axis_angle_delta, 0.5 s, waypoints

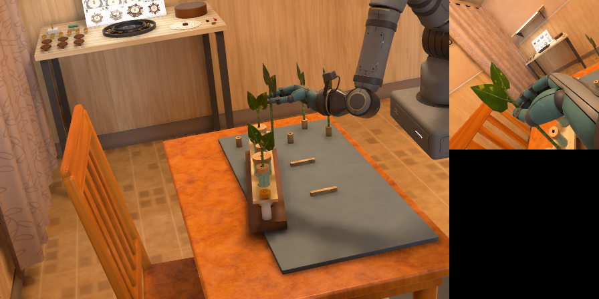R 530 87 284, 100 -3 -7, -3 -100 -3, 3, tips 12 32 103, 18 47 105, 4 48 104. Base. Camera 752 1483 845, -6 -90 -43, -99 12 -11

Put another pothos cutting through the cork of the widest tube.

position: 2.7 1.6 -0.7; rotation: 0.14 -0.21 0.97 0.3; gripper: 0.0; thumb: 0.1 0.2 -0.1; index: 0.0 -0.2 0.0; middle: 0.0 -0.1 0.0
base: 0.0 0.0 0.0
